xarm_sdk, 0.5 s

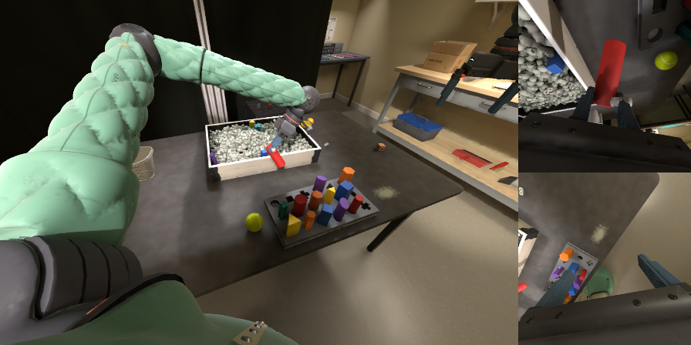R 834 -304 399, 0 0 -100, 0 -100 0, 110. L 686 224 200, -32 43 -84, -94 -27 22, 36. Base. Head 24 42. Camera 140 33 594, 67 30 -68, 41 -91 0
right.set_servo_cartesian([834.1, -304.1, 399.0, 180.0, 0.1, 0.0])
right.set_gripper_position(850)
left.set_servo_cartesian([685.8, 224.1, 199.9, 165.6, 29.5, -80.9])
left.set_gripper_position(277)
base.move(0.0, 0.0, 0.0)
head.move(24.2, 42.2)

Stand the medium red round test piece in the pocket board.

right.set_servo_cartesian([834.6, -304.5, 398.8, 180.0, 0.1, 0.0])
left.set_servo_cartesian([629.0, 180.0, 194.8, 166.1, 54.3, -53.1])
left.set_gripper_position(103)
base.move(0.0, 0.1, 0.0)
